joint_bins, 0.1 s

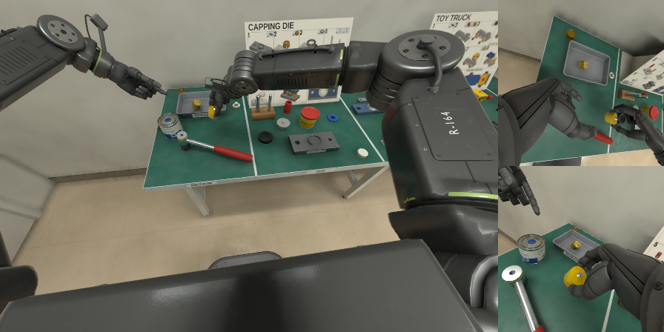R joints 101 22 -107 90 73 -41 78, 593 44 128, -7 39 -92, 98 17 0, 27, tips 13 18 104, 20 59 105, 5 58 105, -8 35 47, -18 35 43. L joints 99 45 -99 65 131 -69 64, 618 191 200, -26 -88 -39, -63 -15 76, 36, tips 12 -6 104, 13 -72 106, 6 -36 62, -8 -34 55, -18 -33 50. Torso joints 585. Base. Camera 125 -8 492, 54 -7 -84, -13 -99 0

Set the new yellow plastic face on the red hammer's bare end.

124 136 133 133 132 137 128 39 128 128 128 128 128 128 128 128 128 128 128 128 128 128 128 125 132 129 136 133 133 139 112 128 128 128 128 128 128 128 128 128 128 128 128 128 128 128 128 128 128 128
